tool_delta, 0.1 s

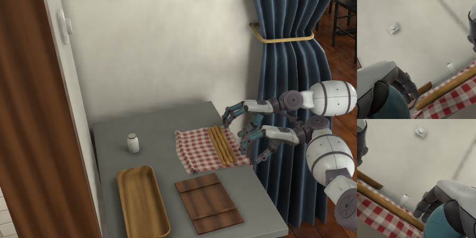R 133 1052 1625, -72 68 -14, -67 -73 -13, 60, tips 21 18 153, 29 98 155, 6 98 155. L 175 1045 1434, -73 67 -14, 66 74 13, 60, tips 22 -18 153, 30 -98 155, 6 -98 154. Base. Camera 1912, -4 52 85, 100 9 0

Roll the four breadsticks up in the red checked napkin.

R502493506492500500500t500500500m500500501 L498506503508500500501t500500500i500500499 B500500500
